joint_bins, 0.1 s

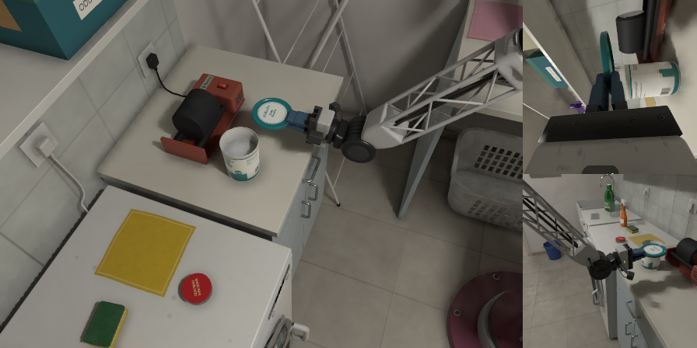R joints -1 12 32 98 -1 -57 91, 969 20 147, 100 3 8, 8 1 -100, 9. Camera 717 709 957, 27 -50 -82, -92 -38 -6

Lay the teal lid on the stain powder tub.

123 131 128 124 129 126 126 0
